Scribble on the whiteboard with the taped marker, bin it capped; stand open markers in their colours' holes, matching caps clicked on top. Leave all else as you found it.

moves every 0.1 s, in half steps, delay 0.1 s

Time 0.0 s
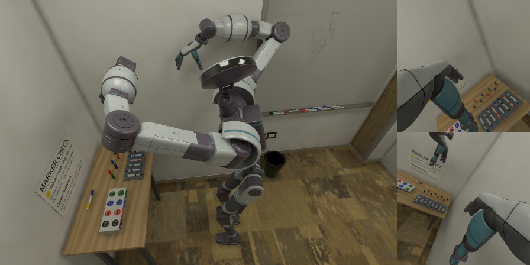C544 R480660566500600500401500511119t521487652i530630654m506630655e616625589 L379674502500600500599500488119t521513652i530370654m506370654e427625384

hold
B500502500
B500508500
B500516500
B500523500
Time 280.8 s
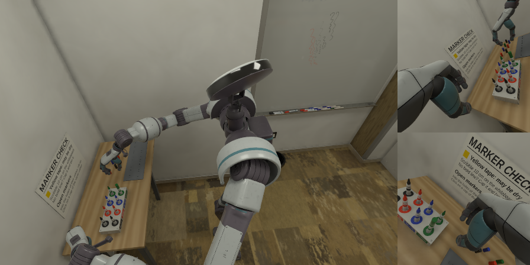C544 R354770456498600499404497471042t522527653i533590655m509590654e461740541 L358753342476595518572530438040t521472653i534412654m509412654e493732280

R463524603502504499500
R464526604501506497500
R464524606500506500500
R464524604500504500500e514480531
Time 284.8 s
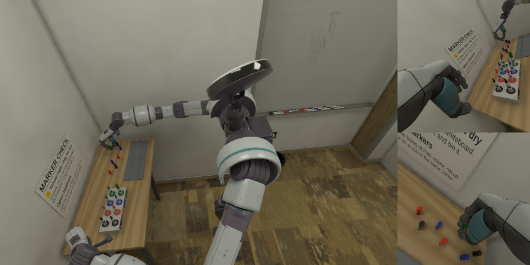C544 R325785515499600500402499480005t522543653i534567655m509571654e461730550 L358753342476595518572530438040t521472653i534412654m509412654e493732280

R526468397499496498500e495504493
R526472397499494498500e491502488
R527472399
R526470397500496500500
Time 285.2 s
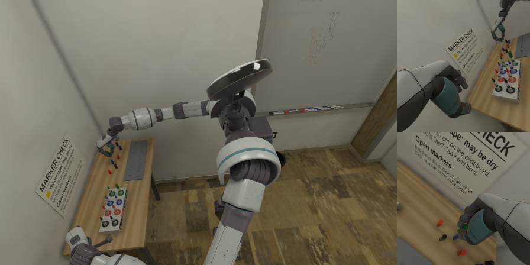C544 R331778493500600501403500477004t521544653i534567655m508571654e460732549 L358753342476595518572530438040t521472653i534412654m509412654e493732280

R526472395500496500500
R526472397497494499500
R526472397
R527472399499496498500
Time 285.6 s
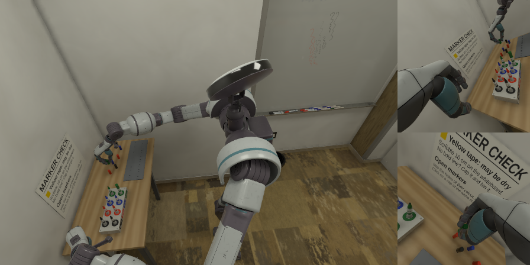C544 R338771471500600500404500474004t521544653i534567655m508571654e457734543 L358753342476595517572530438040t521472653i534412654m509412654e493732280

R528472397500494500500e472502462
R526474397
R526482395500496500500
R528500397499496498500
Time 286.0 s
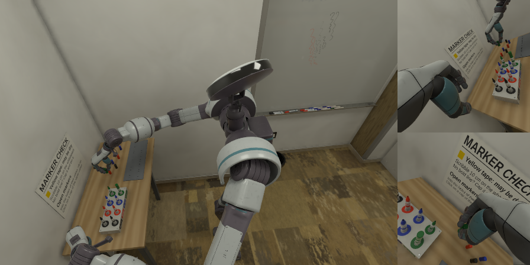C544 R344766449499600500404499471004t521544653i534567654m508571654e452736534 L358753342476595517572530438040t521472653i534412654m509412654e493732280

R525516404499496498500
R517530440500496500500
R506536478
R501524497500498500500
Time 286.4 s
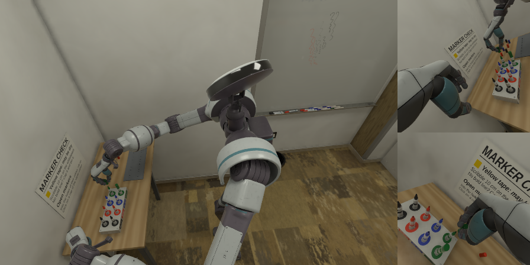C544 R348770432500600500405500468004t521544653i534567654m508571654e449740524 L358753342476595518572530438040t521472653i534412654m509412654e493732280

hold
hold
hold
hold
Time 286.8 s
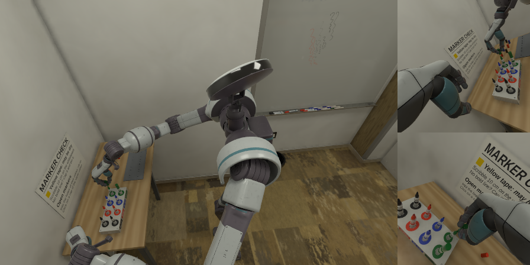C544 R348772432500600500405500468004t521544653i534567654m508571654e450741523 L358753342476595517572530438040t521472653i534412654m509412654e493732280

hold
hold
hold
hold
hold
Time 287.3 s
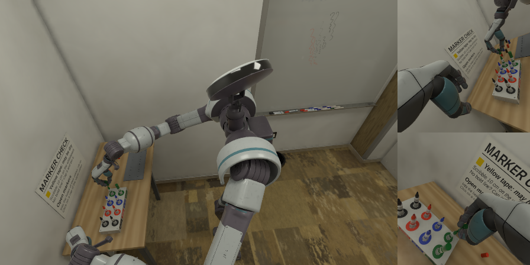C544 R348772432500600500405500468004t521544653i534567654m508571654e450741523 L358753342476595517572530438040t521472653i534412654m509412654e493732280

R497506497497500503500
R496514495494500507500
R497522497
R498526501
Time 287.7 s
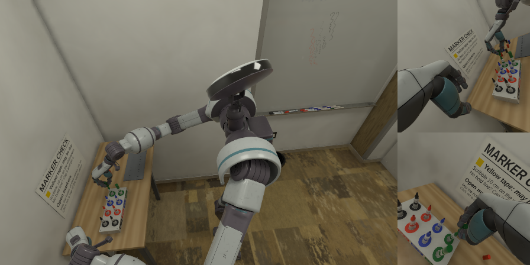C544 R347774431497600498405497468004t521544653i534567654m508571654e451742524 L358753342476595518572530438040t521472653i534412654m509412654e493732280

R500530500e505504502
R500530500
R500524500
R500518500
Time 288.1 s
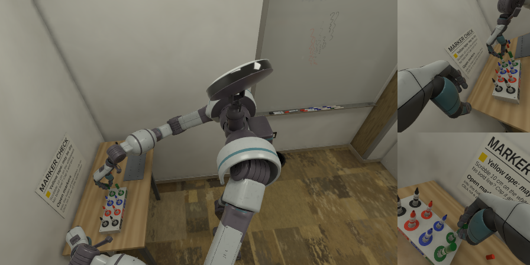C544 R347780431497600497405496468004t521544653i534567654m508571654e452744524 L358753342476595517572530438040t521472653i534412654m509412654e493732280

R500514500
R500510500
hold
R500506500
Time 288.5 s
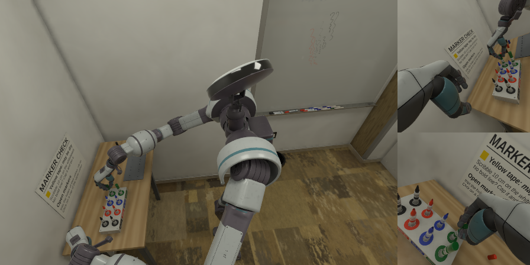C544 R347782431497600497405496468004t521544653i534566654m508571654e453745523 L358753342476595517572530438040t521472653i534412654m509412654e493732280

R500496500
R500488500
hold
hold
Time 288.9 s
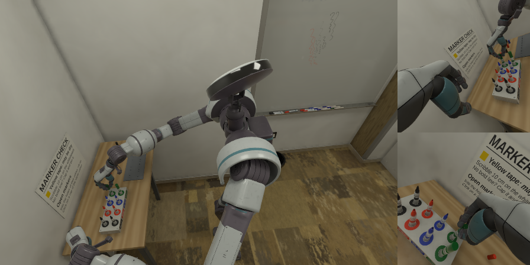C544 R347781431497600497405496468004t521544653i534566654m508571654e453745524 L358753342476595518572530438040t521472653i534412654m509412654e493732280

hold
R500498500
Rt499509497m500494497
hold
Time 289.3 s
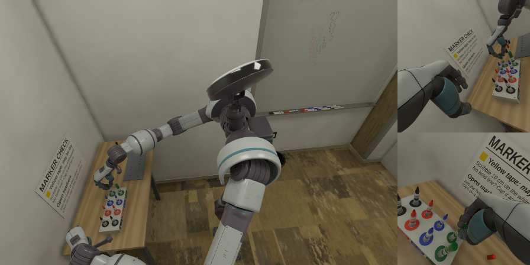C544 R347780431497600497405496468004t521544653i534566654m508571654e453744524 L358753342476595517572530438040t521472653i534412654m509412654e493732280

hold
R500506500t500505499i499498499m500497499
R500512500t501500500i500501500m500500501
Rm500501500
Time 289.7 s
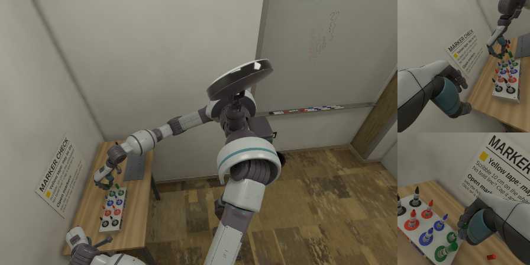C544 R347781431497600497405496468005t521543653i534567654m509571654e453744523 L358753342476595517572530438040t521472653i534412654m509412654e493732280

R500498500t500499500i500501500
R500482500i500501500m500501500
R500464500t500499500i500501500m500502500
R501452502t500495500i500505500m500505500
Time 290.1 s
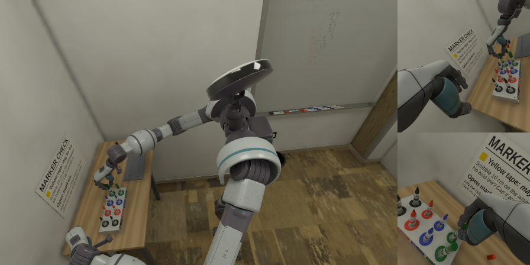C544 R347779431497600497405496468008t521542653i534569655m509573655e453744523 L358753342476595518572530438040t521472653i534412654m509412654e493732280

R498450507t500491500i500512500m500510500
R490456536500502500500t500489500i499517500m500512500
R483466567501504497500t500488500i499515500m500511500
R477488589501506497500t500490500i500511500m500509500e510476548
